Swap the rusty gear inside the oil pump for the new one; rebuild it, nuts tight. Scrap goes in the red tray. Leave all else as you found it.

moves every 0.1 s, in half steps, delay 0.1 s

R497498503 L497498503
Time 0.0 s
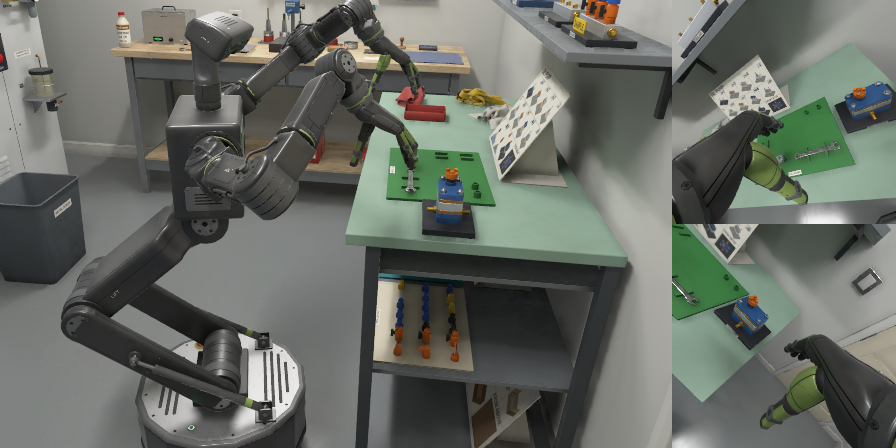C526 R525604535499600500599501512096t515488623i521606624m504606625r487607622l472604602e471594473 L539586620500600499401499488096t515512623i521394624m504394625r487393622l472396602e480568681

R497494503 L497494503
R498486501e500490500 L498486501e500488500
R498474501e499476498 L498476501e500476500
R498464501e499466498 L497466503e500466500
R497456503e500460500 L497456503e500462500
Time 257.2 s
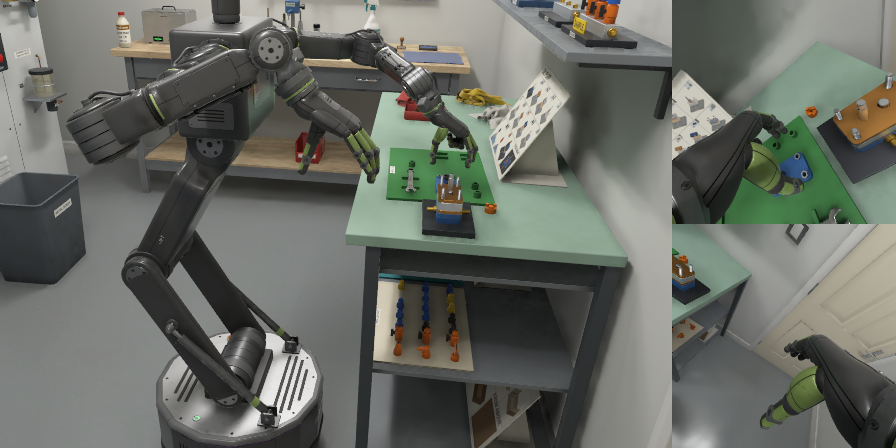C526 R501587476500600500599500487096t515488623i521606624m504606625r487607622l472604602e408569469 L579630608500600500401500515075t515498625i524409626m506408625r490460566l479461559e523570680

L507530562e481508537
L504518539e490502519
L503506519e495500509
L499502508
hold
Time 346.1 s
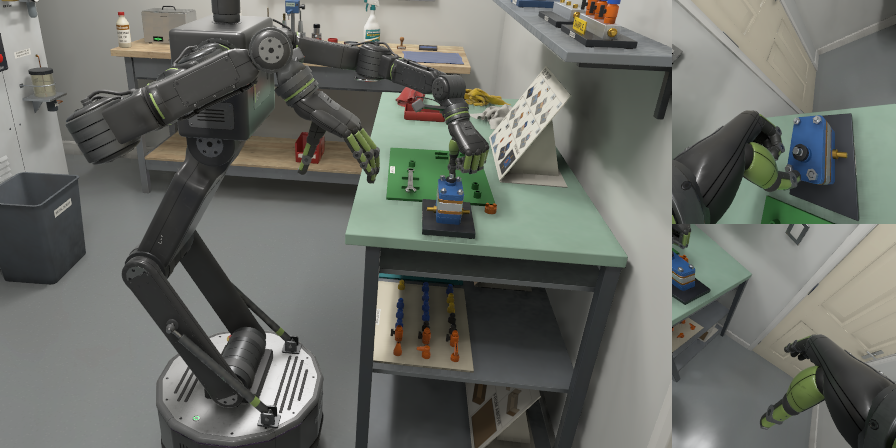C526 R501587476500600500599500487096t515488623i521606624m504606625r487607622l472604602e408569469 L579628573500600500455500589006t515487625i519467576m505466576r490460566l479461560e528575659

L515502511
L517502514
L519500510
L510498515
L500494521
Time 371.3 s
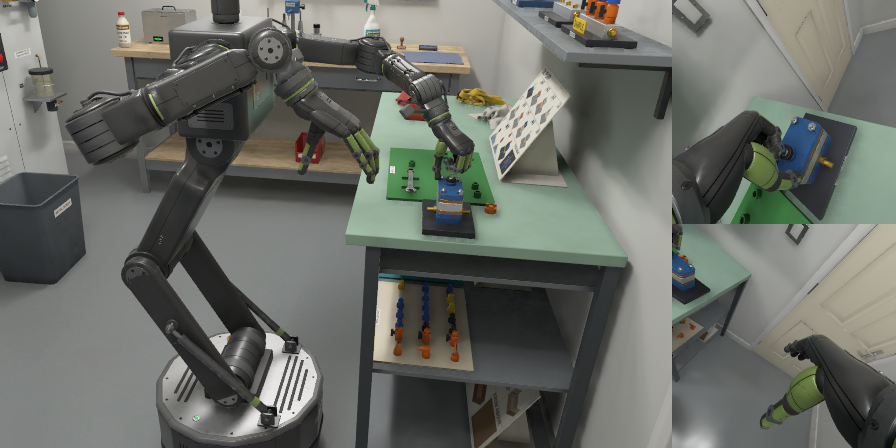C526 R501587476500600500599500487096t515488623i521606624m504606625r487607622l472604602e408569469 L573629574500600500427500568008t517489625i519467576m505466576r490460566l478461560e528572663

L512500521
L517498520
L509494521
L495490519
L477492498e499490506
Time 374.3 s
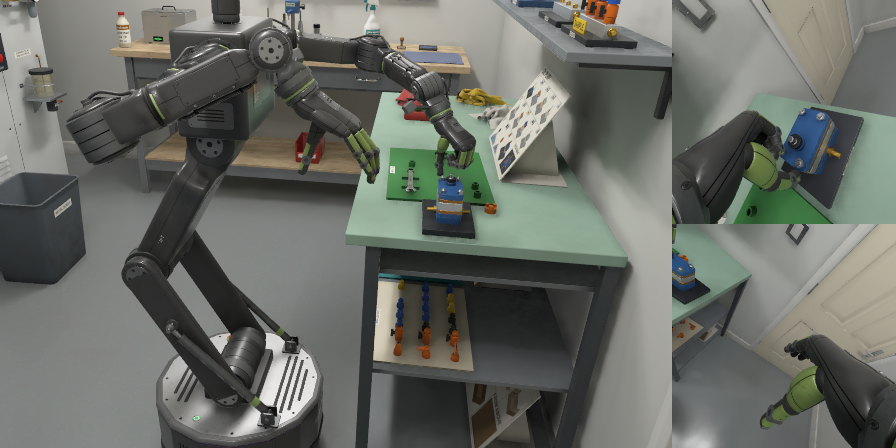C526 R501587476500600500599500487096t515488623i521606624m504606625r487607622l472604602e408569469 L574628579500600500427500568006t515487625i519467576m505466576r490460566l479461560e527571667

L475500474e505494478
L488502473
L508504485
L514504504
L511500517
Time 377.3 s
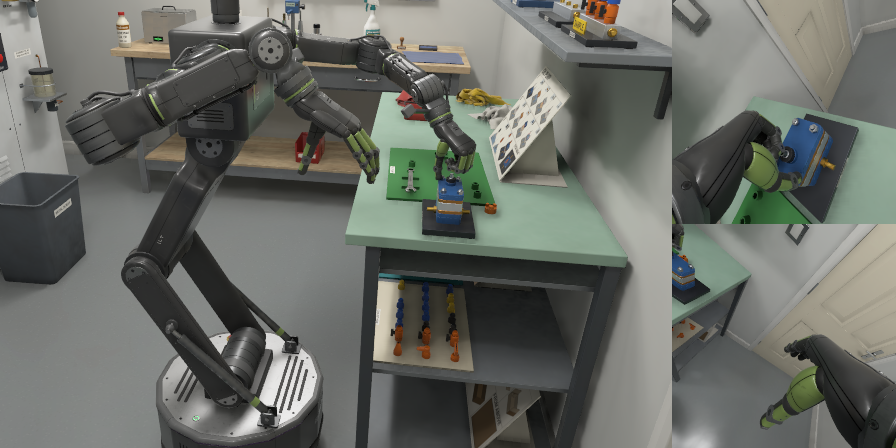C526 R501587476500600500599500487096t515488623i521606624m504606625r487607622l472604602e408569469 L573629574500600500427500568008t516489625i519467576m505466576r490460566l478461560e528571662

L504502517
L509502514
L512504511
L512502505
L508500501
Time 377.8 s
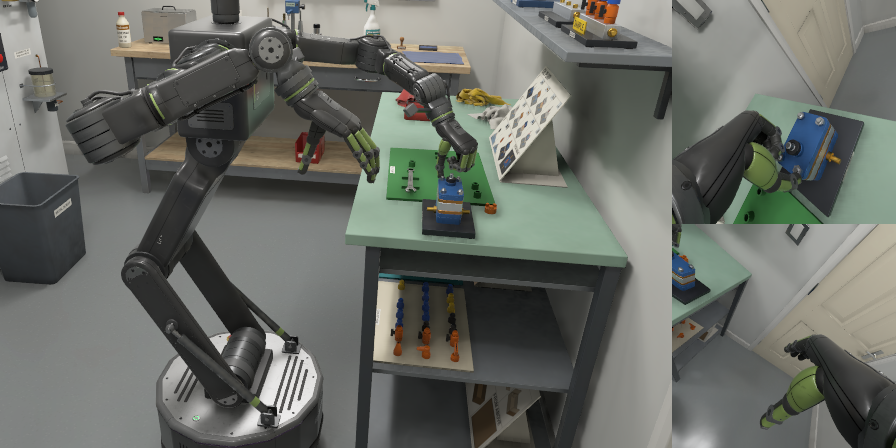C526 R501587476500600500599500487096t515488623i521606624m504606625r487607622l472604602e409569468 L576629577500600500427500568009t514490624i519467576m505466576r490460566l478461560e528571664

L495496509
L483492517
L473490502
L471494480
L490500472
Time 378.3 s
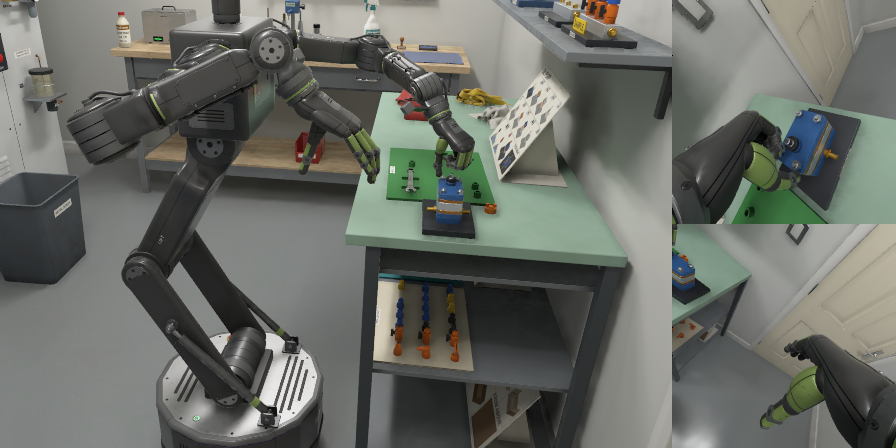C526 R501587476500600500599500487096t515488623i521606624m504606625r487607622l472604602e408569469 L572628576500600500427500568006t515487625i519467576m505466576r490460566l478461560e527571665

L512506480
L513504497
L505502512
L501504520
L504504517
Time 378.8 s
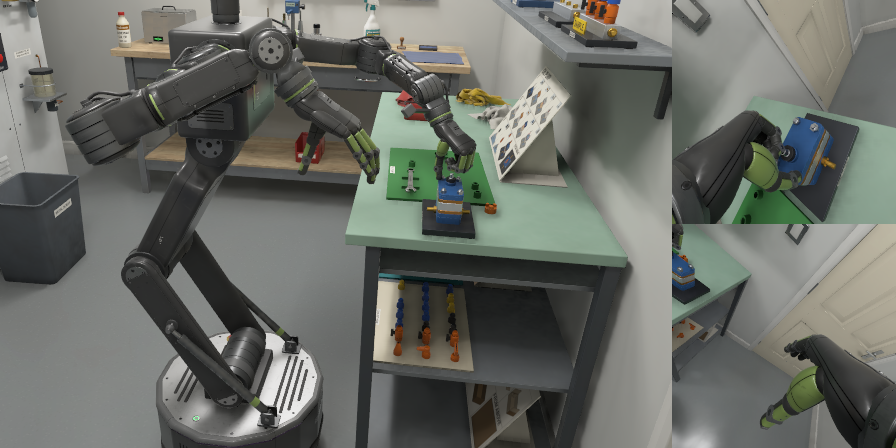C526 R501587476500600500599500487096t515488623i521606624m504606625r487607622l472604602e409569468 L574629575500600500427500568007t517488625i519467576m505466576r490460566l478461560e528572663

L507504515
L511504509
L511502504
L510500502
L496496511
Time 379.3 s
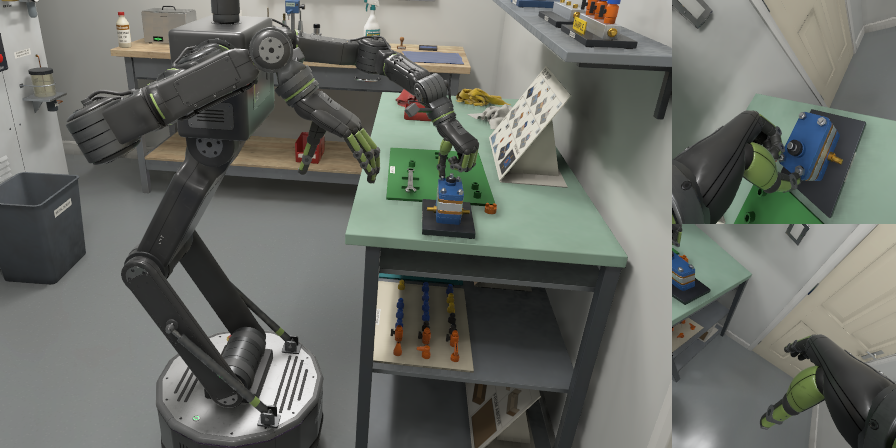C526 R501587476500600500599500487096t515488623i521606624m504606625r487607622l472604602e409569468 L576629577500600501427499568008t513489624i519467576m505466576r490460566l478461560e528572664

L482492515e497492521
L472490500e499490508
L471494480e503496487
L489502475e504504476
L513506481e504504473
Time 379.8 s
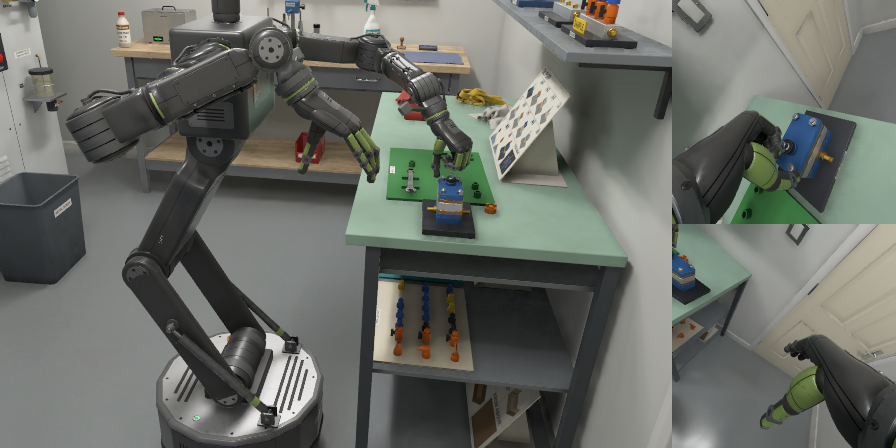C526 R501587476500600500599500487096t515488623i521606624m504606625r487607622l472604602e408569469 L572628575500600500427500568006t515487625i519467576m505466576r490460566l478461560e528571664

L513504497
L503500510
L501502517
L504502517
hold
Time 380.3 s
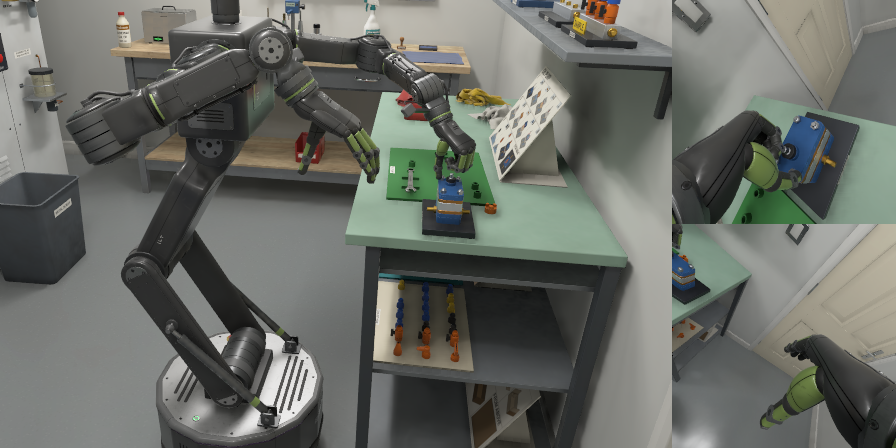C526 R501587476500600500599500487096t515488623i521606624m504606625r487607622l472604602e409569468 L574629576500600500427500568007t517488625i519467576m505466576r490460566l479461560e528571664

hold
hold
hold
hold
L504502505
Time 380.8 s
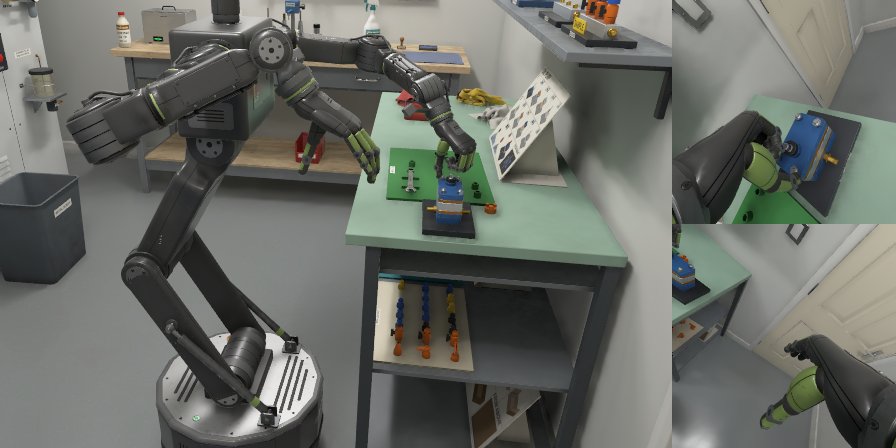C526 R501587476500600500599500487096t515488623i521606624m504606625r487607622l472604602e409569468 L574629576500600501427499568009t515490624i519467576m505466576r490460566l478461560e528571664

L508500506
L512498505
L511498504
L497492513
L484488521
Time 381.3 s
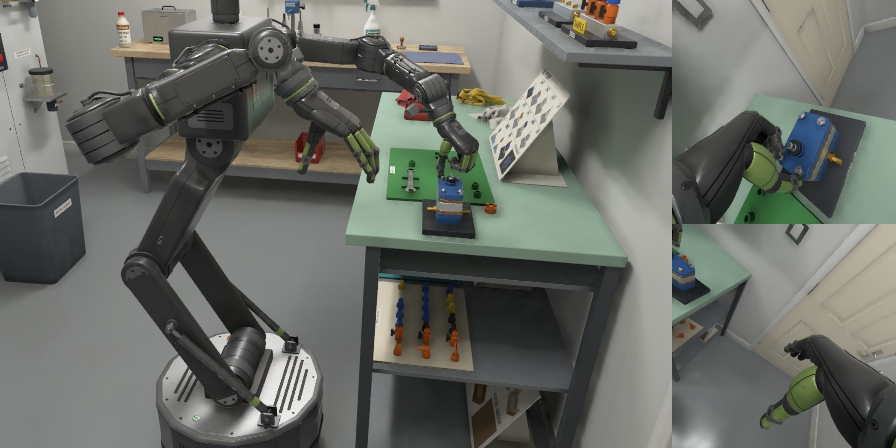C526 R501587476500600500599500487096t515488623i521606624m504606625r487607622l472604602e409569468 L575629578500600501427499568009t515490625i519467576m505466576r490460566l479461560e528571665

L480488517
L484492506
hold
L496498501
hold
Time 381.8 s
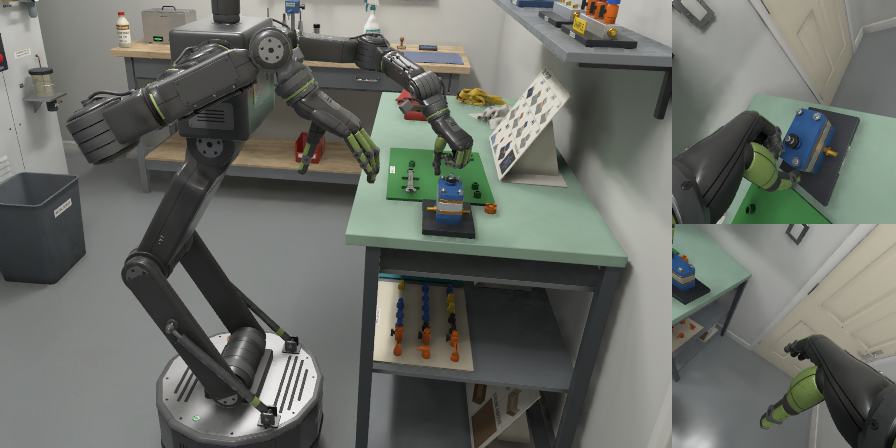C526 R501587476500600500599500487096t515488623i521606624m504606625r487607622l472604602e408569469 L573628579500600500427500568006t515487625i519467576m505466576r490460566l479461560e527571668

L498498501
hold
hold
L490498488
L487500475
L499504474
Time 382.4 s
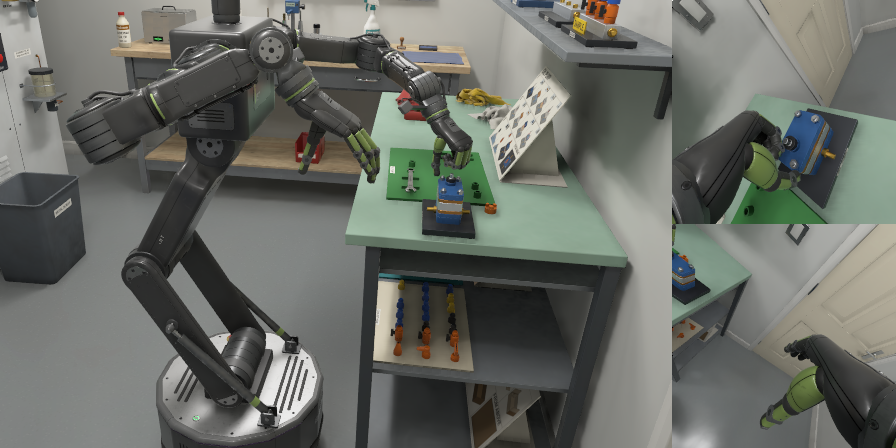C526 R501587476500600500599500487096t515488623i521606624m504606625r487607622l472604602e408569469 L571628576500600500427500568006t515487625i519467576m505466576r490460566l479461560e527571665

L517506483
L513504497
L503502510
L503502516
L506502516
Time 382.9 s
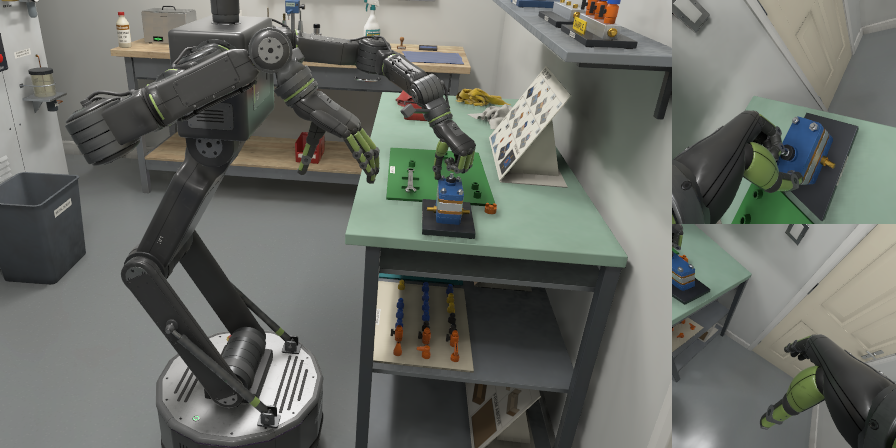C526 R501587476500600500599500487096t515488623i521606624m504606625r487607622l472604602e409569468 L573629575500600500427500568009t518490625i519467576m505466576r490460566l478461560e528572663

L510500515
L510504512
L511502507
L508500504
L496496511
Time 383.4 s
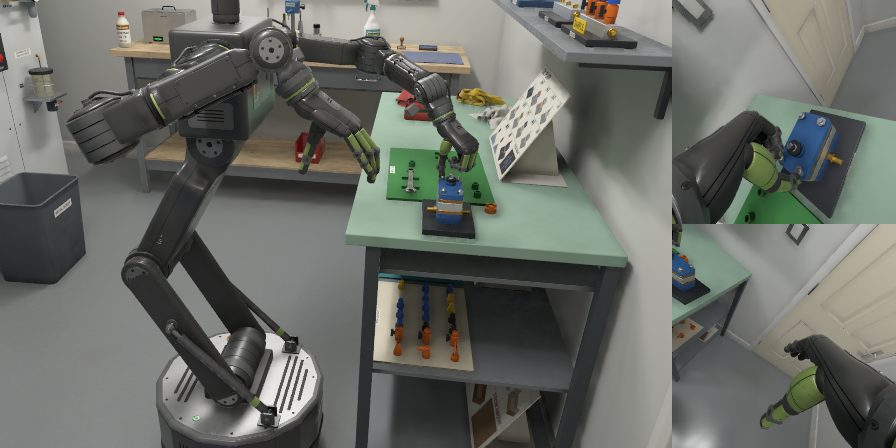C526 R501587476500600500599500487096t515488623i521606624m504606625r487607622l472604602e409569468 L576629577500600501427499568008t514489625i519467576m505466576r490460566l478461560e528572663

L484494518e498488520
L473492502e499490508
L471492480
L489502475
L512508483
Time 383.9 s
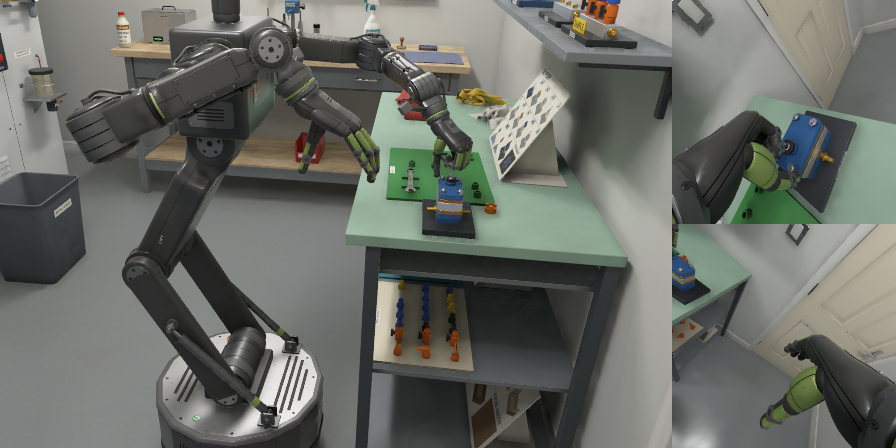C526 R501587476500600500599500487096t515488623i521606624m504606625r487607622l472604602e408569469 L572628575500600500427500568006t515487625i519467576m505466576r490460566l479461560e528571664

L513504497
L505502509
L503502516
L506500516
L510498515
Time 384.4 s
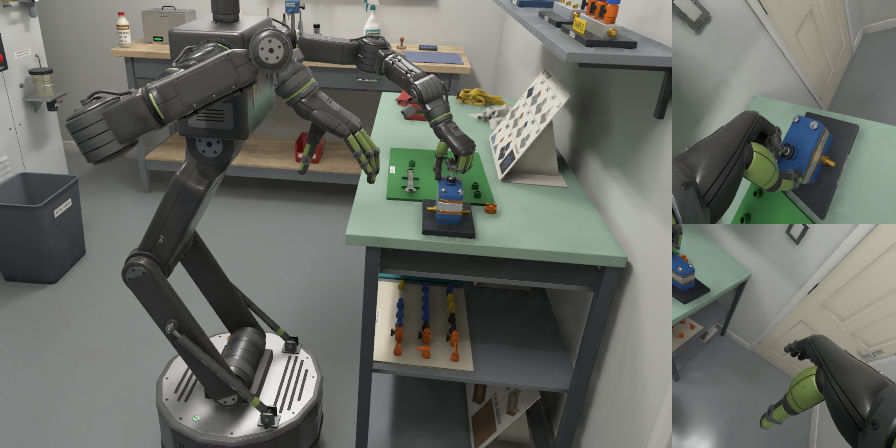C526 R501587476500600500599500487096t515488623i521606624m504606625r487607622l472604602e408569469 L573629575500600500427500568008t519489625i519467576m505466576r490460566l478461560e528571663

L512500514
L515498508
L514498507
L504494515
L490490519
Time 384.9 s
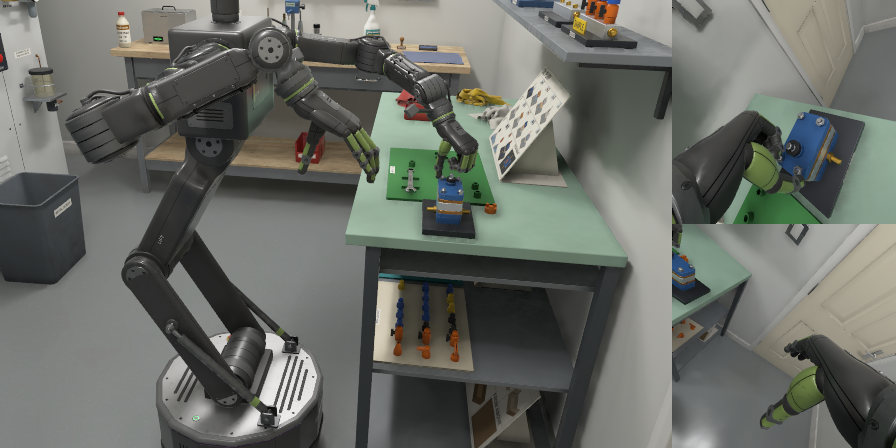C526 R501587476500600500599500487096t515488623i521606624m504606625r487607622l472604602e409568468 L576629578500600500426500568011t516492625i519467576m505466576r490460566l478461560e527572664

L474490501
L471494480
L488500473
L512506483
L513504497
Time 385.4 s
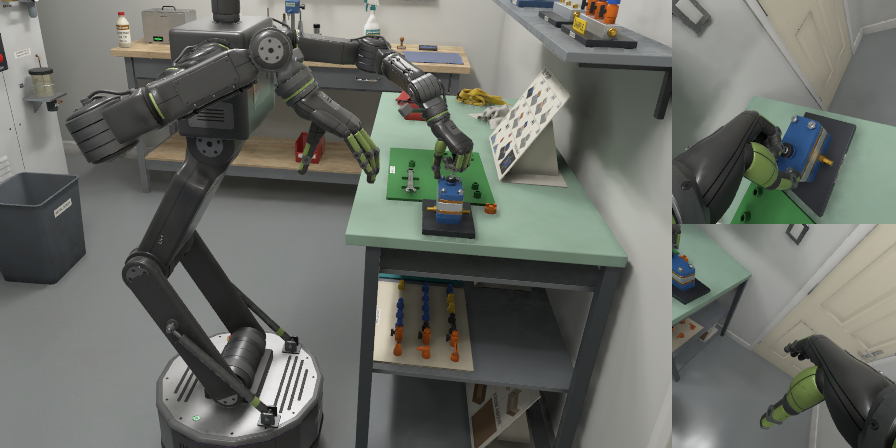C526 R501587476500600500599500487096t515488623i521606624m504606625r487607622l472604602e408569469 L572629574500600500427500568007t515488625i519467576m505466576r490460566l478461560e528572664

L506502510
L503504516
L504504517
L506504516
L509504511
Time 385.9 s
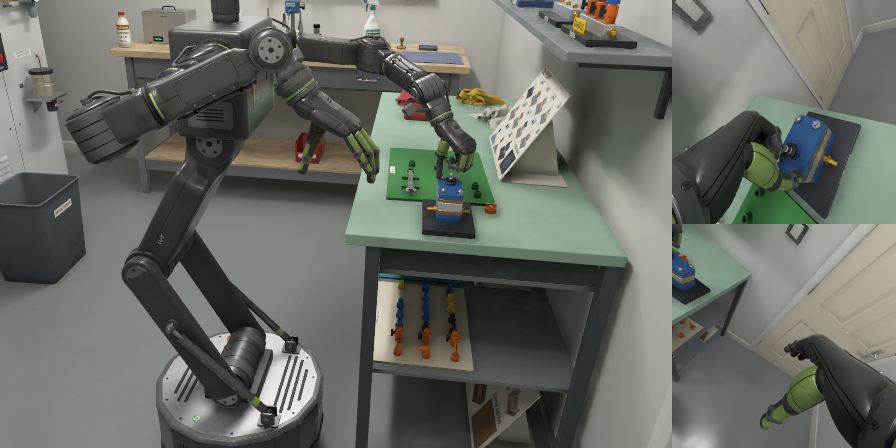C526 R501587476500600500599500487096t515488623i521606624m504606625r487607622l472604602e408568469 L574628576500600500427500568007t518488625i519467576m505466576r490460566l479461560e528572664

L511504507e502494496
L509504505e502494496
L496494511
L481490521
L480490519
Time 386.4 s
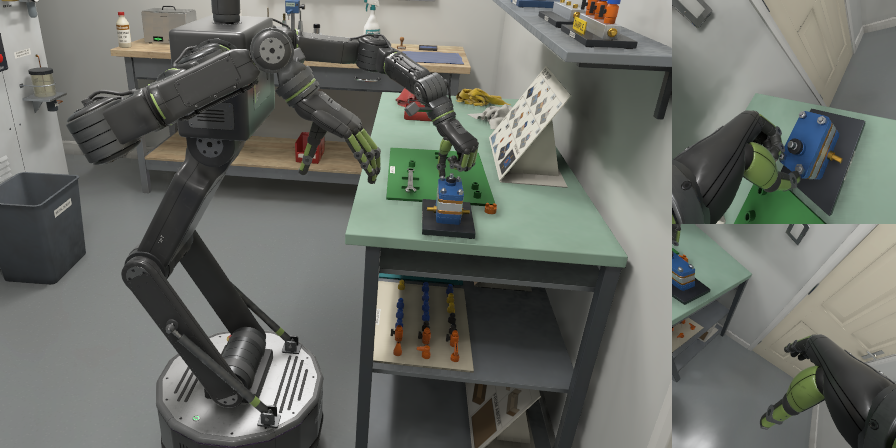C526 R501587476500600500599500487096t515488623i521606624m504606625r487607622l472604602e409569468 L575629578500600501427499568006t514488625i519467576m505466576r490460566l479461560e528571664

L484494508
hold
L496498498
hold
hold
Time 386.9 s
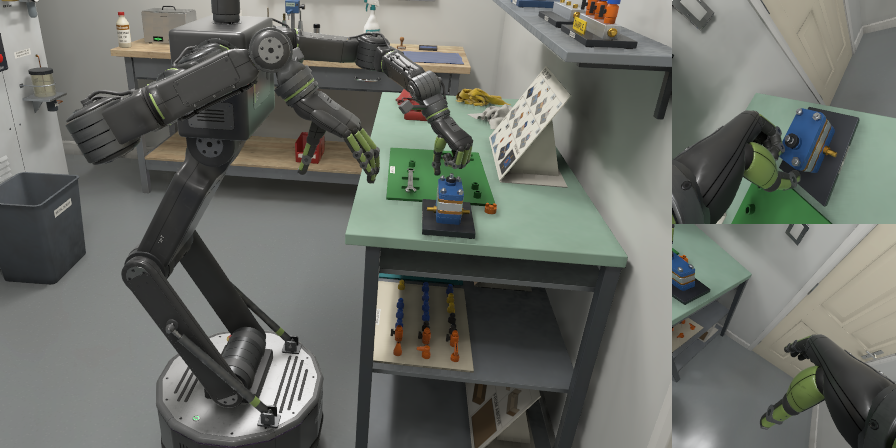C526 R501587476500600500599500487096t515488623i521606624m504606625r487607622l472604602e408569469 L573628579500600500427500568006t515487625i519467576m505466576r490460566l479461560e527570667

hold
hold
hold
L497474503
L498452501
L500448503
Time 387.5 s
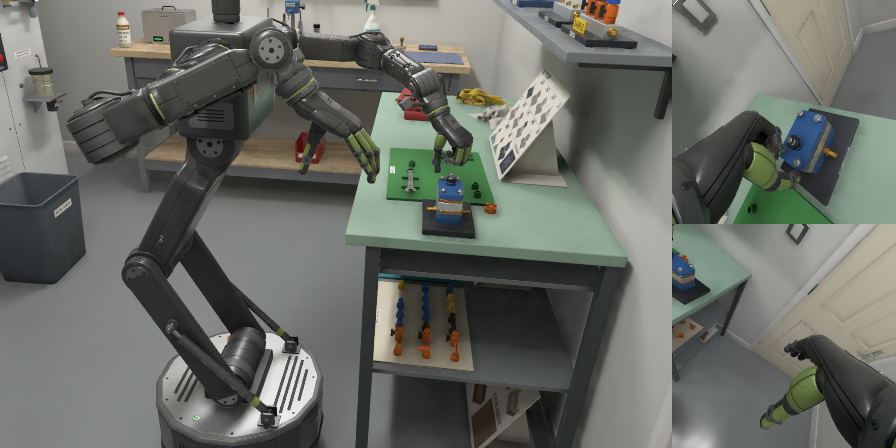C526 R501587476500600500599500487096t515488623i521606624m504606625r487607622l472604602e408569469 L573623579500600500427500568006t515487625i519467576m505466576r490460566l479461560e527568668

L498460504
L497478503
L498492501
hold
hold
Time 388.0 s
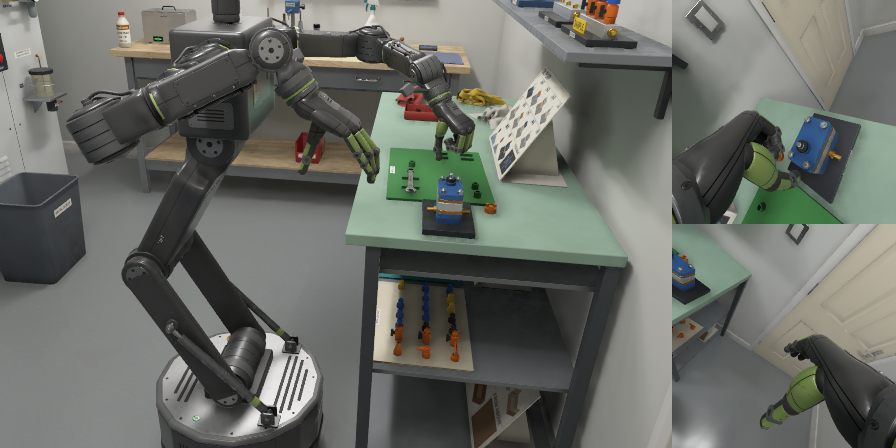C526 R501587476500600500599500487096t515488623i521606624m504606625r487607622l472604602e408569469 L573618579500600500427500568006t515487625i519467576m505466576r490460566l479461560e527566668

hold
Lt500502500i501500512m500499500
Lt500510501i501483539m501497499
Lt501519500i500451548m501494499
Lt501521498i497434532m501494500
Lt500515497i495446507m500495501
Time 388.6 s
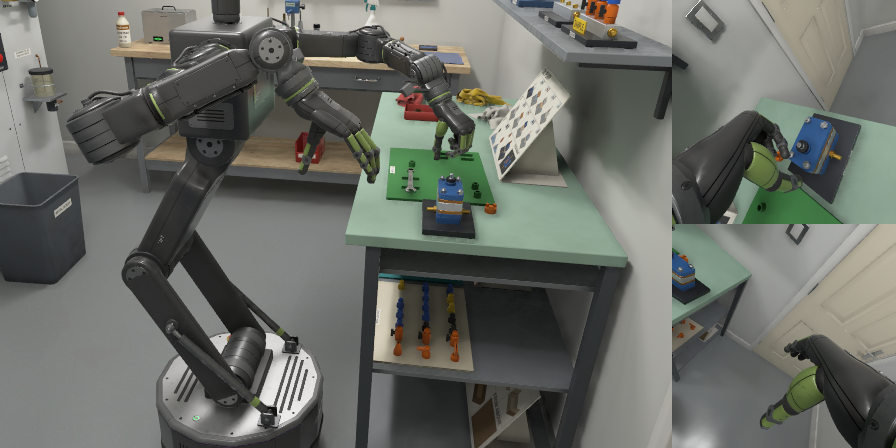C526 R501587476500600500599500487096t515488623i521606624m504606625r487607622l472604602e408569469 L573618579500600500427500568038t515501625i520435624m506462575r490460566l479461560e527566668

Lt500508498i496473496m500496499
hold
hold
hold
L491490520498494501500t500491502i500504501
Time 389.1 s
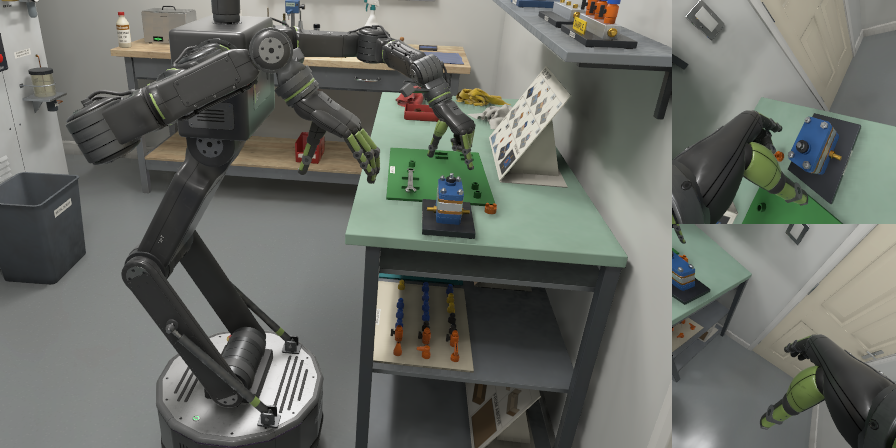C526 R501587476500600500599500487096t515488623i521606624m504606625r487607622l472604602e408569469 L573618579500600500427500568070t515512623i515398625m506457574r490460566l479461560e527566668

L482486541498488501500t500484501i500512501
L476500562500480500500t500484499i500510500
L472520576500474500500t500489494i500506498e480502561
L469538581500470500500t500490488i500507489
L469546578500470500500t500490485i500511482
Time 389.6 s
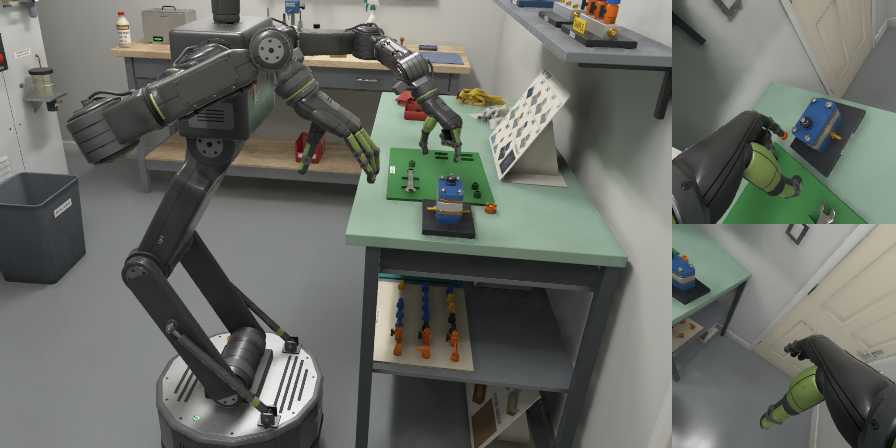C526 R501587476500600500599500487096t515488623i521606624m504606625r487607622l472604602e408569469 L567621595500600500415500552042t516491618i515413623m506457574r490460566l479461560e523566682

L469550578500470500500t501488488i501510484
L470550577500470500500t501488493i501509492
L470550577500470500500t501491497i501510498
L469550578501470502500t500496499i500505500e468522545
L472546573501474502500i501505500e470516538
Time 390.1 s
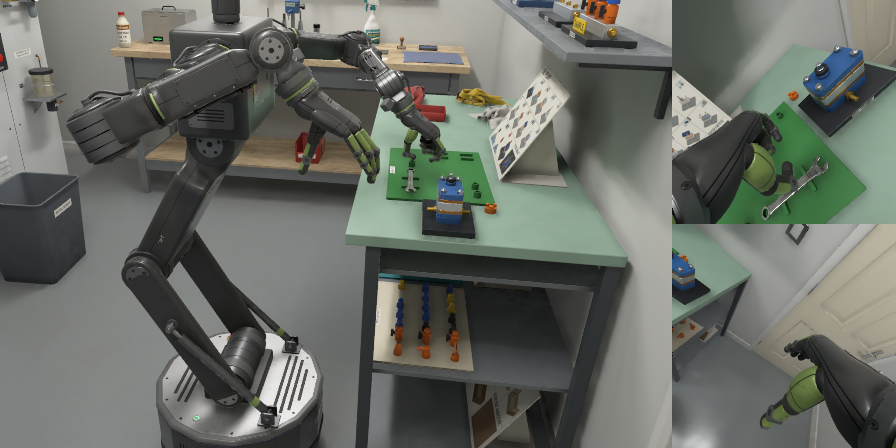C526 R501587476500600500599500487096t515488623i521606624m504606625r487607622l472604602e408569469 L560634614500600499404500529019t517476606i517429608m506457574r490460566l479461560e516573694

L476540565500476500500t500501500e471514534
L482528547500482500500
L487518529501490502500t500500499i500502499
L495506512500496500500t501492498i501508497m500500498r500500498l500499498
L497502505500498500500t500498500i500502499m499500500r500500499l501500500
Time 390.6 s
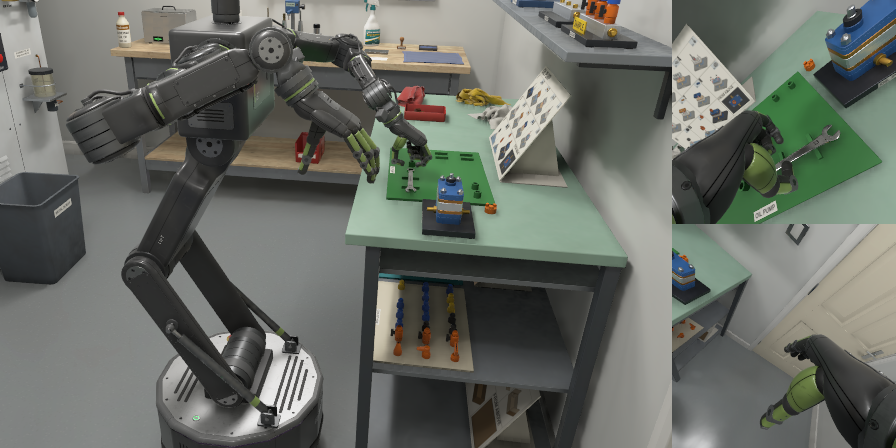C526 R501587476500600500599500487096t515488623i521606624m504606625r487607622l472604602e408569469 L555642627500600500401500512014t517475605i518435607m506457574r490460566l478461559e509576703

Lt501493499i501506498m500500498r500500498l501500498
Lt500502502i499495502m500500501r500500501l500500501
Lt500502501l500500501
hold
hold
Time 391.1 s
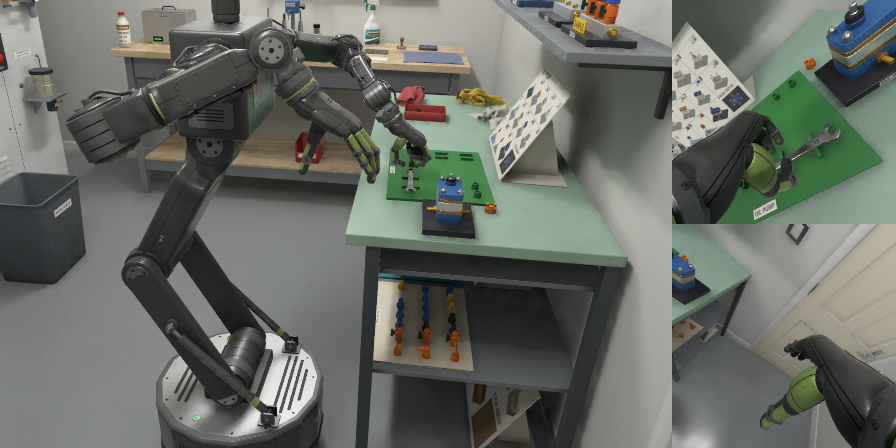C526 R501587476500600500599500487096t515488623i521606624m504606625r487607622l472604602e408569469 L555642627500600500401500512013t517473606i517433608m506457574r490460566l479461559e509576703

hold
L503516500
L506534498
L506542495
L506540495
L503532497
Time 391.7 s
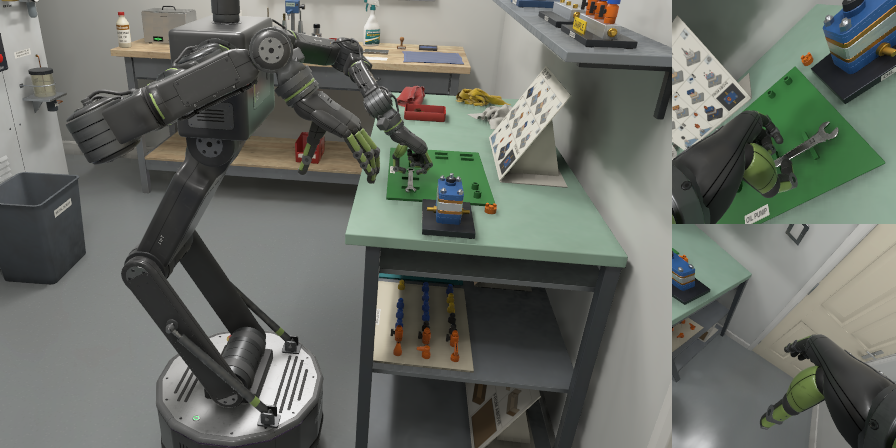C526 R501587476500600500599500487096t515488623i521606624m504606625r487607622l472604602e408569469 L556648626499600500401499512015t517474606i517432608m506457574r490460566l479461560e510580701

L498524501
L498518504
L498516501
L498510501
hold
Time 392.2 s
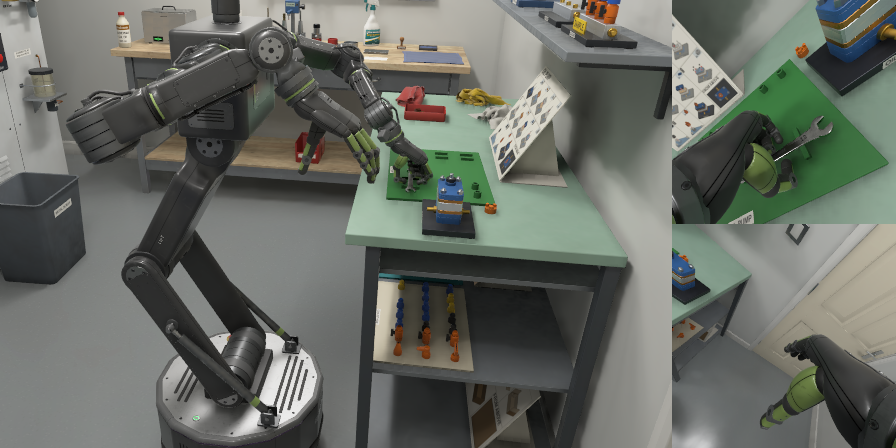C526 R501587476500600500599500487096t515488623i521606624m504606625r487607622l472604602e408569469 L557655625500600500401500512014t517474606i517433607m506457574r490460566l479461560e510583699

hold
L497500503501500494500
L497496503500500487500
L497494503498500486500e495502504
L497492503498500488500
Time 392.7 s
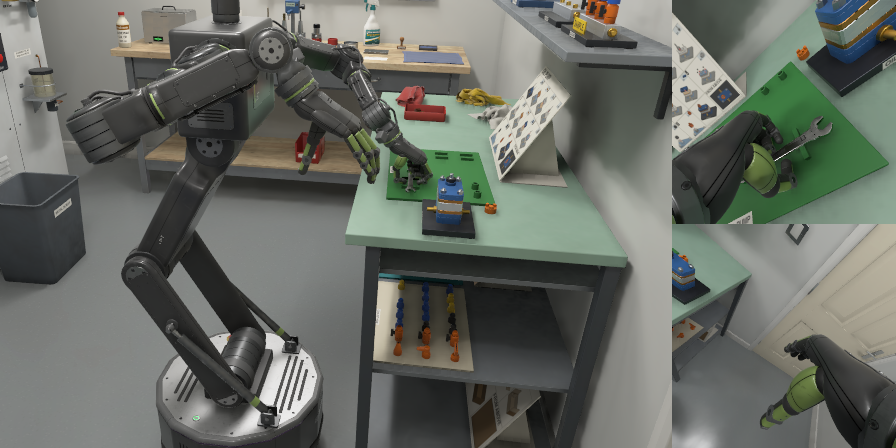C526 R501587476500600500599500487096t515488623i521606624m504606625r487607622l472604602e408569469 L557655625506600499401506512014t517474606i517432608m506457574r490460566l479461560e509584700

hold
hold
hold
Lt501495500i501505500
hold
Li500505500
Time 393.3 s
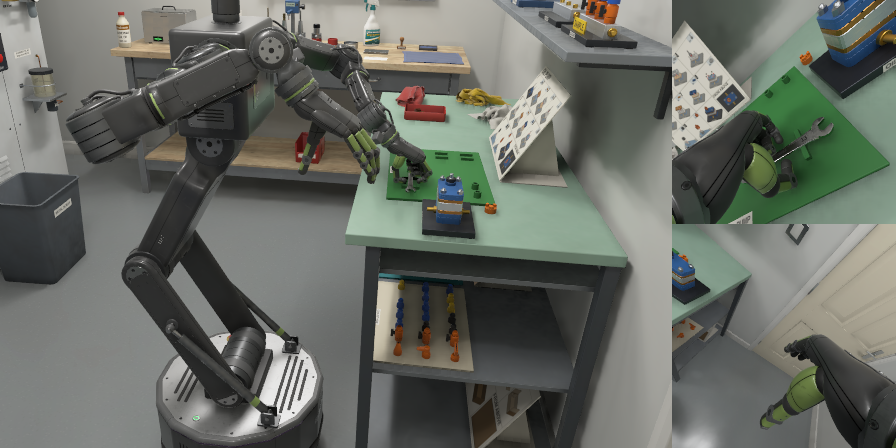C526 R501587476500600500599500487096t515488623i521606624m504606625r487607622l472604602e408569469 L557654625509600499401509512011t517472606i518435608m506457574r490460566l479461560e509584700

Lt500498500i500505500
Li501505500
Lt500498500i501505500
Lt500497500i501505500
Li500503500
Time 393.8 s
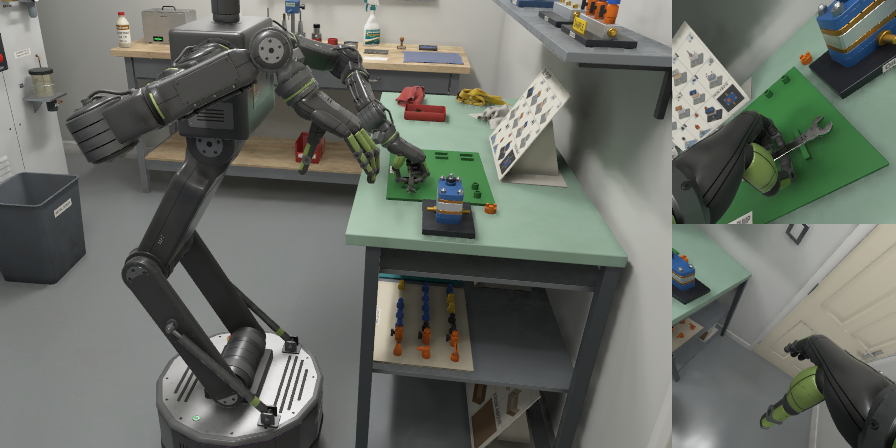C526 R501587476500600500599500487096t515488623i521606624m504606625r487607622l472604602e408569469 L557654625509600499401509512004t518468607i519442608m506457574r490460566l479461560e509584700

Lt500499498i500502498r500500499
Lt501496497i501504496m500500497r500500497l500500498
Lt501494497i501506496l501500497
Lm500500497r500500497
Lt500494497i501507497m500500497r500500497l501499497
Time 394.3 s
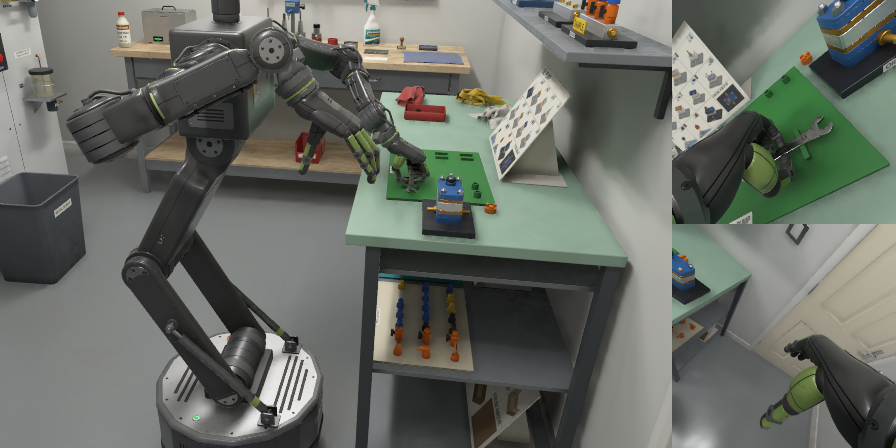C526 R501587476500600500599500487096t515488623i521606624m504606625r487607622l472604602e408569469 L557654625509600499401509512002t518467606i519443607m506457571r490460563l479461557e509584700

Lm500500497r500500497
Lm500500497r500500497l500500498
Lm500500497l501502499
hold
Lm500500499
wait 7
L498490501
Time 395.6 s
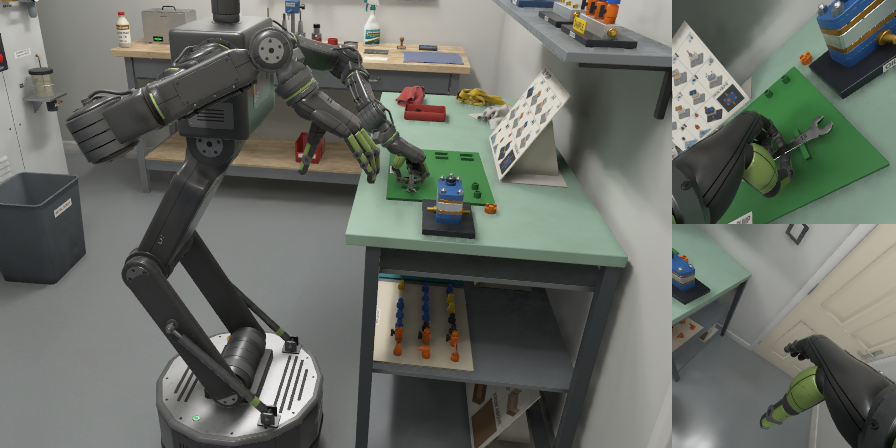C526 R501587476500600500599500487096t515488623i521606624m504606625r487607622l472604602e408569469 L557654625509600499401509512001t518466606i519443608m506457566r490460560l480462554e509584700

L498482501
L500470503
L500462503
L498460501
L497466503
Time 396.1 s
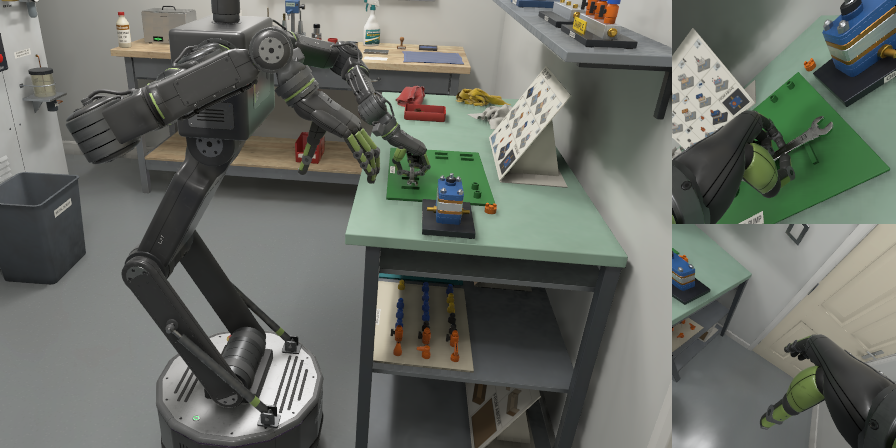C526 R501587476500600500599500487096t515488623i521606624m504606625r487607622l472604602e408569469 L557647625510600499401510512001t518466606i519443608m506457566r490460560l480462554e509581701

L498480504
L498490501
hold
hold
hold
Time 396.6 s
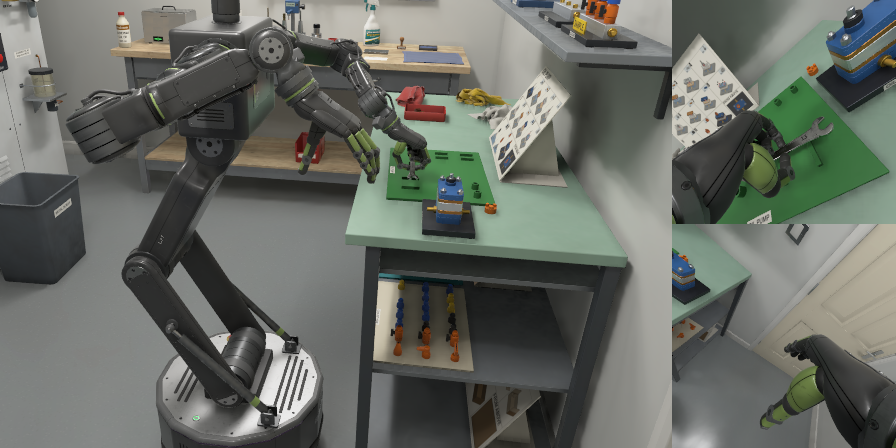C526 R501587476500600500599500487096t515488623i521606624m504606625r487607622l472604602e408569469 L557644625509600499401510512001t518466606i519443608m506457566r490460560l480462554e509580702

hold
hold
hold
L501480520
L504460539
